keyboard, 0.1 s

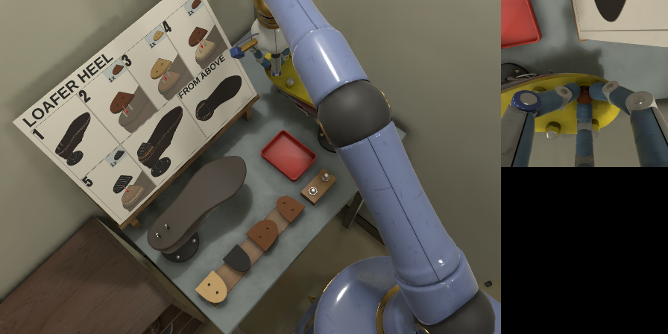R 5 853 613, 0 100 -1, -12 1 99, 12, tips 0 -14 146, 12 8 147, -12 7 147. Base. Camera 1008, -5 92 40, 100 5 0

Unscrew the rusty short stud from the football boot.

> q3 x12
